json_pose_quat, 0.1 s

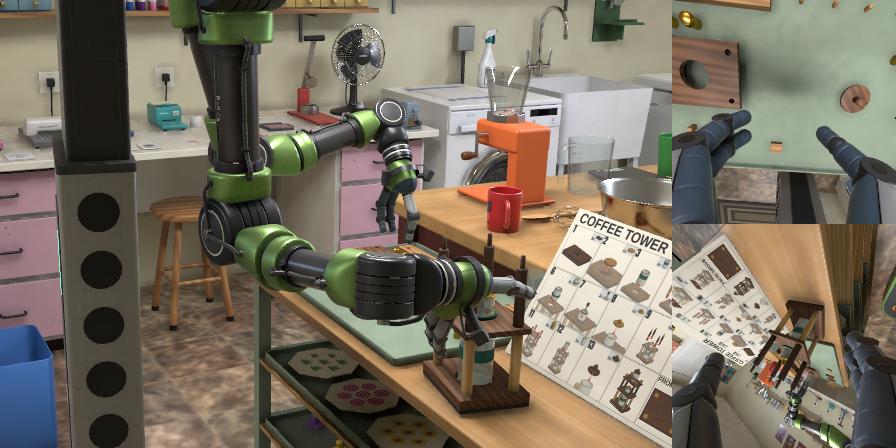R 379 -442 226, 57 54 -62, -81 22 -55, 126, tips 0 -75 146, 12 74 147, -12 74 147. L 518 259 146, 0 0 -100, 17 -99 0, 70, tips 0 44 146, 12 -43 147, -12 -43 147. Base. Camera -198 -1606 725, 28 92 -27, 96 -29 2
{"right": {"position": [0.379, -0.442, 0.226], "rotation": [0.433, -0.625, 0.649, -0.005], "gripper": 0.126, "thumb": [0.000, -0.075, 0.146], "index": [0.012, 0.074, 0.147], "middle": [-0.012, 0.074, 0.147]}, "left": {"position": [0.518, 0.259, 0.146], "rotation": [0.001, 0.996, 0.086, -0.002], "gripper": 0.070, "thumb": [0.000, 0.044, 0.146], "index": [0.012, -0.043, 0.147], "middle": [-0.012, -0.043, 0.147]}, "base": [0.000, 0.000, 0.000]}

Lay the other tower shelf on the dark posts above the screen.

{"right": {"position": [0.379, -0.441, 0.226]}, "left": {"position": [0.520, 0.317, 0.126], "rotation": [-0.002, 0.996, 0.087, -0.001]}}
